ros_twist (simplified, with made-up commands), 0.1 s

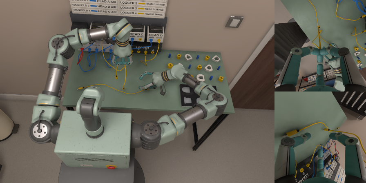R 461 -203 940, 5 77 -64, 4 64 77, 59, tips 0 -38 147, 32 18 146, -32 19 146. L 458 -80 1137, 0 0 -100, 100 0 0, 0, tips 0 7 134, 7 -5 135, -5 -3 133. Base. Camera -284 -134 2035, 53 -3 -85, 2 -100 5

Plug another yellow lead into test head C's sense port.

right_twist: {linear: {x: 0.000, y: 0.000, z: 0.000}, angular: {x: 0.00, y: 0.00, z: 0.00}}
right_gripper: {position: 0.059}
right_thumb: {thumb_x: 0.000, thumb_y: 0.000, thumb_z: 0.000}
right_index: {index_x: 0.000, index_y: 0.000, index_z: 0.000}
right_middle: {middle_x: 0.000, middle_y: 0.000, middle_z: 0.000}
left_twist: {linear: {x: 0.000, y: 0.000, z: 0.000}, angular: {x: 0.00, y: 0.00, z: 0.00}}
left_gripper: {position: 0.000}
left_thumb: {thumb_x: 0.000, thumb_y: 0.000, thumb_z: 0.000}
left_index: {index_x: 0.000, index_y: 0.000, index_z: 0.000}
left_middle: {middle_x: 0.000, middle_y: 0.000, middle_z: 0.000}
cmd_vel: {linear: {x: 0.000, y: 0.000}, angular: {z: 0.00}}
